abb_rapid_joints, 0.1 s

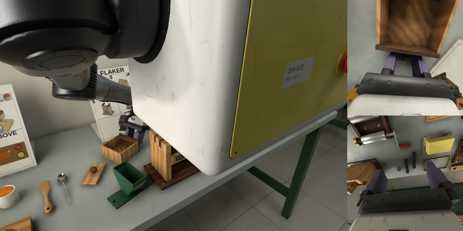R joints 28 63 -37 125 -113 98 -133, 389 -342 1068, 0 0 -100, 0 -100 0, 94. L joints 65 -5 -108 53 -103 85 -3, 498 -9 876, -15 35 -93, 92 39 0, 38. Torso joints 581. Base. Camera -189 258 1349, 74 -50 -45, -56 -83 -1
T_ROB_R: MoveAbsJ [27.9,63.5,-37.1,124.6,-112.8,98.0,-132.5], vmax, fine, tool0;
T_ROB_R: g_MoveTo 94.0;
T_ROB_L: MoveAbsJ [64.5,-4.5,-108.0,52.5,-103.4,85.0,-2.6], vmax, fine, tool0;
T_ROB_L: g_MoveTo 38.0;
Set_torso [580.8];
Set_base [0.0,0.0,0.0];

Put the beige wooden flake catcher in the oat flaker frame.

T_ROB_L: MoveAbsJ [64.5,-4.5,-108.0,52.4,-103.4,85.0,-2.5], vmax, fine, tool0;
T_ROB_L: g_MoveTo 32.0;
Set_base [0.0,0.1,0.0];
